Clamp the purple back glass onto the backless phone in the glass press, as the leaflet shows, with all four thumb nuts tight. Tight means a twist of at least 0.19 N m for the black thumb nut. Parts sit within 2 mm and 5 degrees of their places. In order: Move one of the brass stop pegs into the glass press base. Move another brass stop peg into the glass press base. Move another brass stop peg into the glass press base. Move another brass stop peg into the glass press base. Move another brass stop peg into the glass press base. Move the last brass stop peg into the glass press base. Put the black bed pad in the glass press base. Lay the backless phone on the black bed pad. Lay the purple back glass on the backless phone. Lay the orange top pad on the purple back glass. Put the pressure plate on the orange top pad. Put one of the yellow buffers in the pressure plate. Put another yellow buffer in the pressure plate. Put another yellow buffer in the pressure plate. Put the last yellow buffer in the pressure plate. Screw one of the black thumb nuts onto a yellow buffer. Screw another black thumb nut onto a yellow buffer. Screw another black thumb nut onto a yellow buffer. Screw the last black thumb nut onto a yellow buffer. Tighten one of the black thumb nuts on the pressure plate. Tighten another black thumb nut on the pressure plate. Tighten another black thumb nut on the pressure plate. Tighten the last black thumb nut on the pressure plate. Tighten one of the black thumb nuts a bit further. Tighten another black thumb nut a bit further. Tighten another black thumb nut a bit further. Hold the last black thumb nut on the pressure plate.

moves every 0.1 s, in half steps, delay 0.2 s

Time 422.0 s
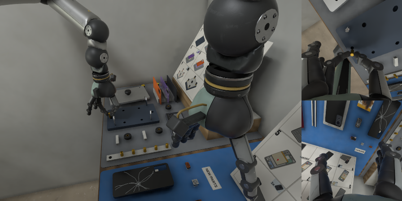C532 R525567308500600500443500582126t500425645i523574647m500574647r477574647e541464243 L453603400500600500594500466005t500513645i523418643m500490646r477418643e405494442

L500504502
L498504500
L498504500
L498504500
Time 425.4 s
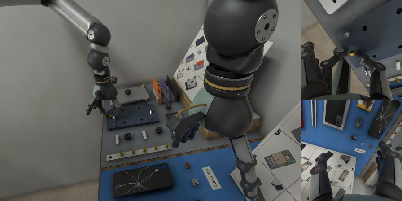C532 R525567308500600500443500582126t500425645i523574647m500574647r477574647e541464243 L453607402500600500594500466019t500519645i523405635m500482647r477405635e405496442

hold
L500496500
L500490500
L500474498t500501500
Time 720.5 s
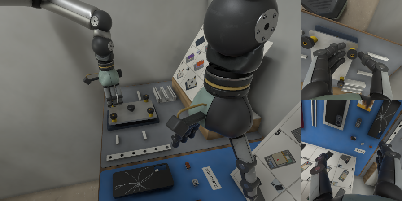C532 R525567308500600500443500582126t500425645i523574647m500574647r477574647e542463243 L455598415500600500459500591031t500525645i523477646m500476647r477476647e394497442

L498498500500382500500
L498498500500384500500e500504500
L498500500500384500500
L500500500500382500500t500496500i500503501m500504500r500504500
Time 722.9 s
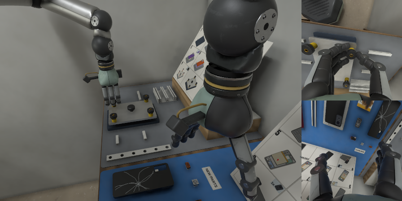C532 R525567308500600500443500582126t500425645i523574647m500574647r477574647e542463243 L455598416500600500486500599020t500519645i523487645m500480647r477487645e394496442

L497496497500620500500i500501500
L497498497500618500500e510488500
L495496497500616500500
L495496497500618500500
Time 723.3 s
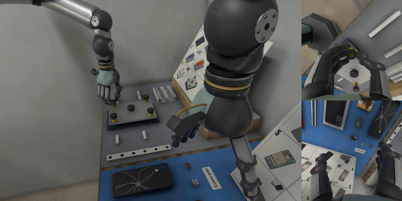C532 R525567308500600500443500582126t500425645i523574647m500574647r477574647e541463243 L455598416500600499568501573020t500519645i523488645m500480647r477487645e394494442

L494496499500618500500
L494496499502616500500
L494498499502618500500e508490500
L494498501500618500500
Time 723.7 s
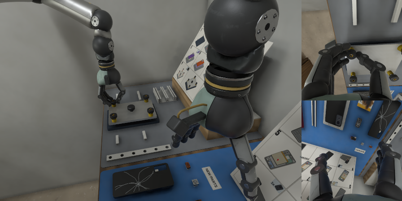C532 R526567308500600500443500582126t500425645i523574647m500574647r477574647e541463243 L455598416500600499600500494020t500519645i523488645m500481647r477487645e396493442

L494496501500618500500e508488500
L496498501500616500500
L496498501500618500500t500495499m500504499
L496498501500618500500t500499500m500500501e508486500
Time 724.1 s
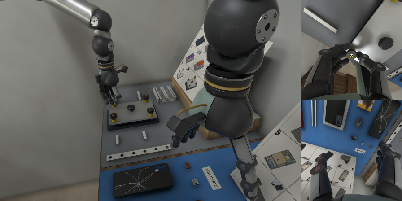C532 R526567308500600500443500582126t500425645i523574647m500574647r477574647e541463243 L455598416500600500558500419020t500519645i523488645m500481647r477487645e397490442

L496498501502564500500t500501500i500499500m500499500r500499500
L496498501502470500500
L496498501500404500500t500501499i500498500m500499499r500498500
L496498501500384500500i500498500m500498499r500498500
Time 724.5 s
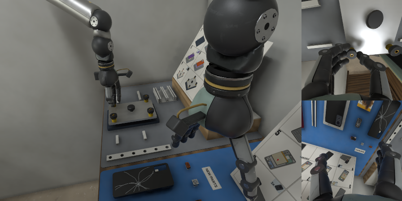C532 R525567308500600500443500582126t500425645i523574647m500574647r477574647e542463244 L455598416500600501503501400023t500521646i523488645m500480647r477487645e398488442

L498498500500382500500t500504499i500494500m500495500r500494500
L498500500500384500500t500504499i500491501r500492501e502506500
L498500500500380500500t500504499i500491501m500498500
L498498498500382500500r500495501
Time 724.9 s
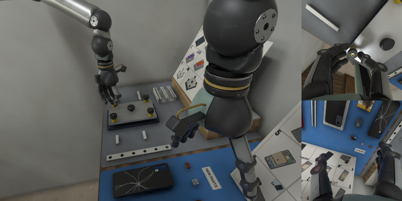C532 R525567308500600500443500582126t500425645i523574647m500574647r477574647e542463244 L454598416500600500578500437029t500525645i523485645m500477647r477483645e396491442

L499498496500382500500t500500501r500497501
L498500498500384500500t500499500e500508500
L500500498500384500500
L500498498500382500500
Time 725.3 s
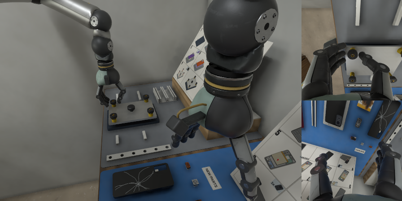C532 R525567308500600500443500582126t500425645i523574647m500574647r477574647e542463243 L455598416500600500598500521033t500527645i523477646m500476647r477477646e395493442

L500498498500384500500t500499500e504506499
L498498498500384500500
L500498498500382500500
L500498498500382500500
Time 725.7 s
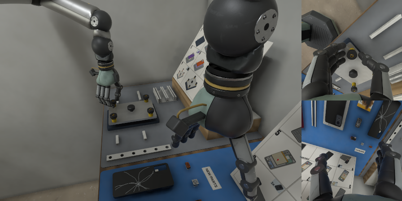C532 R525567308500600500443500582126t500425645i523574647m500574647r477574647e542463243 L455598416500600499546500589032t500526645i523477646m500476646r477477646e394494442

L500498498500382500500e504506499
L498498498500384500500
L500498500500382500500
L498498500500380500500
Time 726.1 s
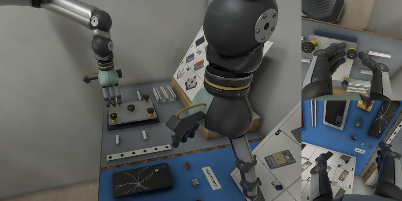C532 R525567308500600500443500582126t500425645i523574647m500574647r477574647e542463243 L455598416501600500460500592031t500526645i523477646m500476646r477477646e394496442

L498498500500384500500e500506500
L500498500500384500500
L500498498500382500500
L498498498500384500500e500506500
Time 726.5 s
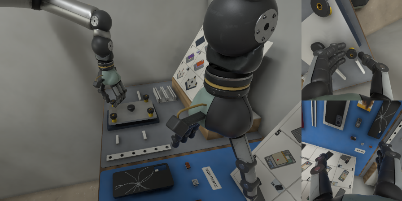C532 R525567308500600500443500582126t500425645i523574647m500574647r477574647e542463243 L455598416500600500407500537031t500526645i523477646m500476646r477477646e393498442

L498500500500384500500t500497500i500502500m500503500r500503500
L498498502500382500500t500495500i500504500m500505500r500505500e500502500
L498500500500410500500
L498500500500456500500t500495500i500504500m500505500r500505500
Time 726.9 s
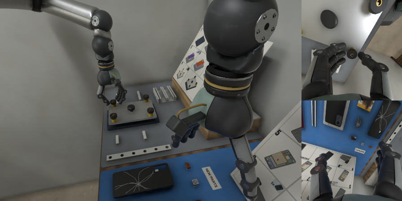C532 R525567308500600500443500582126t500425645i523574647m500574647r477574647e541463243 L455598416500600500418500443029t500525645i523478646m500477646r477478647e393500442

L500498498500488500500t500501500i500504501m500505500r500505500
Lt500501500m500501500
Lt500497499i500499500r500500499
L498500498500528498500t500492498i500500499m500502499r500501499
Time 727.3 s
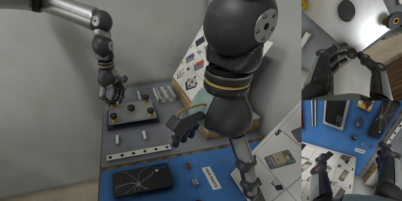C532 R525567308500600500443500582126t500425645i523574647m500574647r477574647e541463243 L455598416500600500440500420024t500523645i523482647m500481647r477484647e393500442

L498500498500574498500t500488497i500502499m500504499r500502499
L500498498500606500500t500489496m500505498r500503499
L500498498500618500500t500490497i500503499m500507498e506492501
L500498498500616500500m500508498r500502500
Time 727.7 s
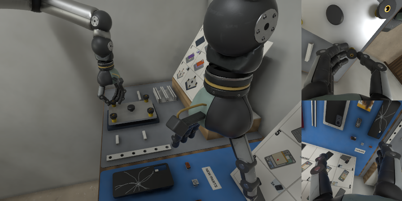C532 R525567308500600500443500582126t500425645i523574647m500574647r477574647e542463243 L455598416500600500415500447022t500521645i523483646m500480647r477485646e392500442

L502498498500618500500i500502499e508490502
L500498498500618500500r500501500
L501498496500616500500
L499498496500618500500e510490500
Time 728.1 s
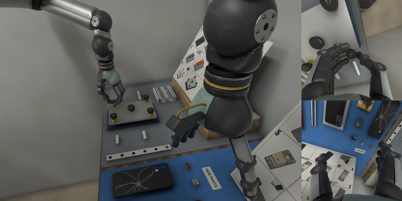C532 R525567308500600500443500582126t500425645i523574647m500574647r477574647e541463243 L455598416500600500405500532022t500520645i523486645m500480647r477487645e393498442

L499498496500618500500
L499498496500620500500
L497498495500618500500e510488500
L497498495500620500500
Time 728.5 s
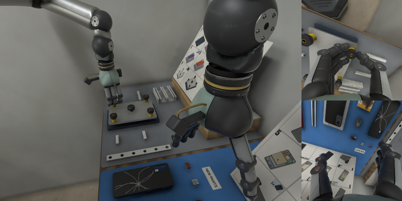C532 R525567308500600500443500582126t500425645i523574647m500574647r477574647e542463243 L455598416500600500464500593022t500520645i523486645m500480647r477488645e394497442

L497498497500618500500
L495498497500616502500
L495498497502618500500
L494498499502618500500e508492500
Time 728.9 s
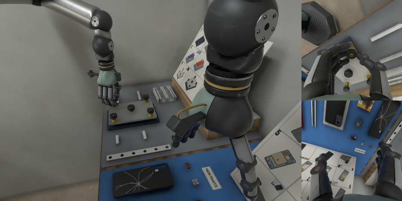C532 R525567308500600500443500582126t500425645i523574647m500574647r477574647e542463243 L455598416500600499550501587022t500520645i523486645m500480647r477488645e395495442

L494498499500618500500
L494498501500618500500e506488499
L494498501500618500500
L494498501502618500500
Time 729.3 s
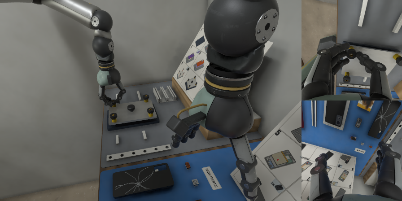C532 R526567308500600500443500582126t500425645i523574647m500574647r477574647e542463243 L455598416500600500599500516022t500520645i523486645m500480647r477488645e396493442

L494500501502618500500e506490499
L495498503500618500500
L495498503500618500500m500508497
L497500503500616500500t500495499m500504499e508488500
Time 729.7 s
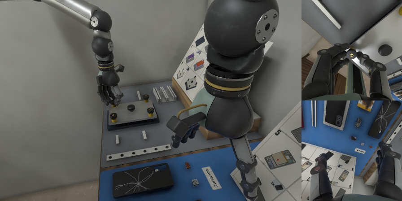C532 R525567308500600500443500582126t500425645i523574647m500574647r477574647e542463243 L455598416500600500575500434022t500520645i523486645m500480647r477488645e397491442

L497500503502616500500t500499500m500500501
Lt500501500i500499500m500499500r500499500
L498498502500480500500m500499500
L496498501500416500500t500500499i500498500m500499499r500498500
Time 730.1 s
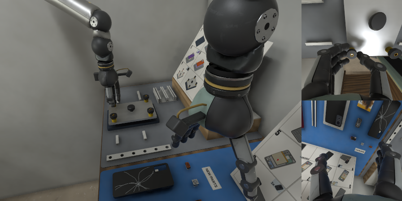C532 R525567308500600500443500582126t500425645i523574647m500574647r477574647e542463244 L455599416500600500508500400023t500521645i523486645m500480647r477488645e398489442

L496500499500396500500t500500499i500498500m500498500r500498500
L498498498500392500500t500504499i500494500m500495500r500494500e504508501
L498498500500394500500i500493501m500496500r500492501
L498498500500394500500t500504499i500493501r500492501
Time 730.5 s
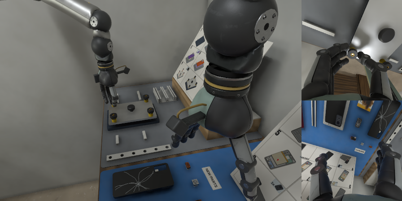C532 R525567308500600500443500582126t500425645i523574647m500574647r477574647e542463244 L455599416500600500556500417027t500523645i523484645m500479647r477486645e396490442

L498500498500394500500t500502500r500494501e502506500
L498498498500396500500t500496500i500502501m500506499r500503501
L499498496500394500500t500492501r500504501
L499498496500418500500t500490500
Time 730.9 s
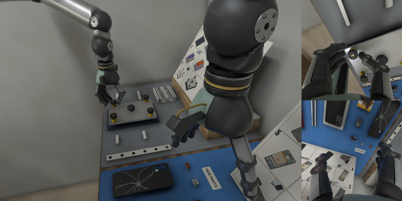C532 R525567308500600500443500582126t500425645i523574647m500574647r477574647e542463243 L455599416500600500599500483034t500527645i523477646m500475647r477478646e396492442

L498498498500460500500t500495500i500505500m500505500r500505500
Lt500499499i500502500m500501500r500501499
Lt500496498r500502499
Lt500492497i500502499m500502499r500503499
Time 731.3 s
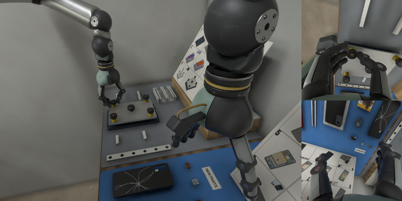C532 R525567308500600500443500582126t500425645i523574647m500574647r477574647e542463243 L455598416500600500595500530022t500522645i523481647m500481646r477482647e395493442

L498500500502524500500t500489497i500503499m500504499r500504499
L496502499502566500500e510492500
L494502499500596500500t500490497i500503499m500505499r500503499
L492500498500608500500
L492500498500608500500
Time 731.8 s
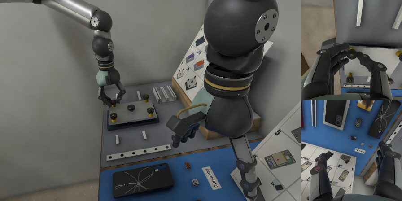C532 R526567308500600500443500582126t500425645i523574647m500574647r477574647e542463243 L455599416500600500600500509021t500520645i523485646m500482646r477487646e396493442

L494502501500606500500e504490501
L494502501500608500500
L494500501502610500500
L494502501500608500500t500495498m500503499
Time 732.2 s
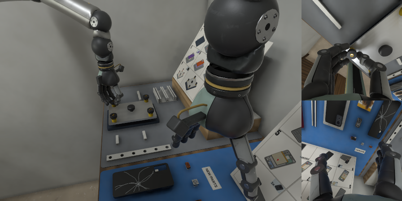C532 R526567308500600500443500582126t500425645i523574647m500574647r477574647e541463243 L455599416500600500582500443020t500520645i523486645m500482646r477488645e396491442

L496502501500608500500t500501500m500501500e508486500
L496500501500584500500t500501500i500499500m500499500r500499500
L496496499500544500500t500501500
L498490500t500501500i500498500m500499500r500498500
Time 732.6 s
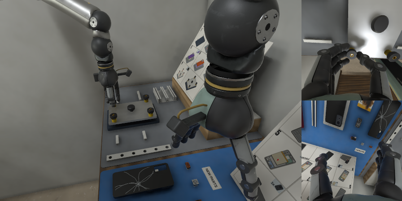C532 R526567308500600500443500582126t500425645i523574647m500574647r477574647e542463243 L455599416501600500516500401021t500520645i523486645m500481647r477488645e397489442

L498482500i500498500m500499500r500498500
L498482500t500505500i500494500m500495500r500494500
L500490498t500508500i500490501m500493500r500488501
L500496498t500506500i500490501r500488501
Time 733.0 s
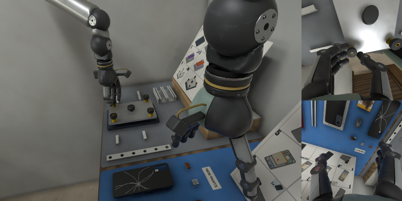C532 R525567308500600500443500582126t500425645i523574647m500574647r477574647e542463244 L454598416501600500487500401024t500523645i523485645m500480647r477487645e396487442

Lr500491501
Lt500501500i500496501
L498494498
L498488498
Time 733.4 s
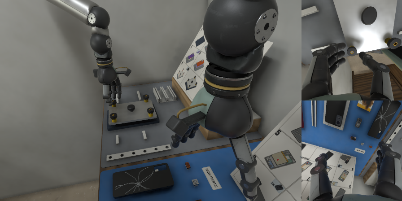C532 R525567308500600500443500582126t500425645i523574647m500574647r477574647e542463244 L455596416501600500487500401037t500529645i523475646m500474647r477475646e396487442

L501486496500484500500i500499500
L502486490500454500500
L503488484500426500500
L502492482500406502500
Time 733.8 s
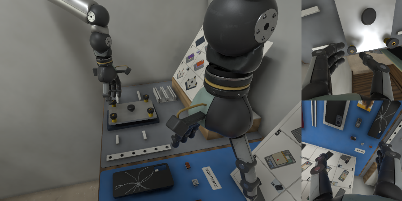C532 R525567308500600500443500582126t500425645i523574647m500574647r477574647e542463243 L455594416501600500492500400038t500529645i523474647m500473647r477474646e395486442

L504492480500394502500e521502498
L503492478500388500500e519500498
L503492476500388500500
L505494477500388500500
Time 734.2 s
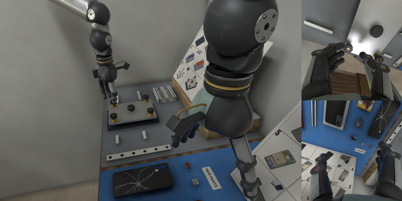C532 R525567308500600500443500582126t500425645i523574647m500574647r477574647e542463244 L456592412500600500556500417038t500529645i523473647m500473647r477474646e397487442

L505496479500390500500
Re502502502 L505496479500388500500e519504498
Re502504502 L502496480500390500500e519502498
Re502506502 L502496480500388500500e516506500
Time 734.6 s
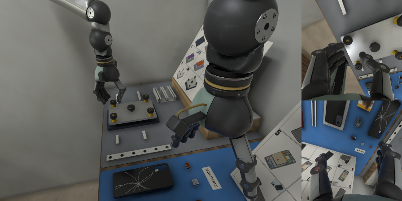C532 R525567308500600500443500582126t500425645i523574647m500574647r477574647e542463243 L457591408500600500599500487038t500529645i523473647m500473647r477474646e400489442

L503496478500390500500e516510500
L503496478500388500500e516510500
L503500478500388500500e516508500
L503500478500390500500e516508500
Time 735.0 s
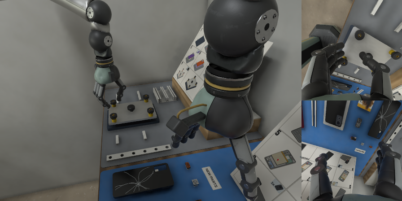C532 R525567308500600500443500582126t500425645i523574647m500574647r477574647e542464243 L458591404500600500583500556038t500529645i523473647m500473647r477474646e403490442

L503498478500388500500e519504498
L503500478500388500500e523492499
Re501498504 L503500478500386500500e521490497
L503500478500388500500e519504498
